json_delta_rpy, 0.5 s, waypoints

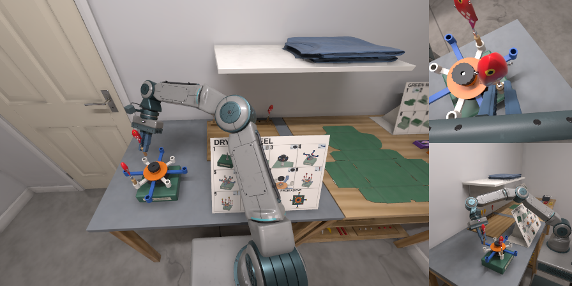R 448 409 176, -55 26 -79, 43 90 0, 10. Base. Camera 6 147 616, 72 -4 -69, -5 -100 0

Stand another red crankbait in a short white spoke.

{"arm": {"position": {"x": -0.6, "y": 1.7, "z": -7.2}, "rotation": {"roll": 0.5, "pitch": 0.0, "yaw": 0.4}, "grip": 0.06}, "base": {"forward": 0.1, "left": 0.0, "turn_left": 0.0}}
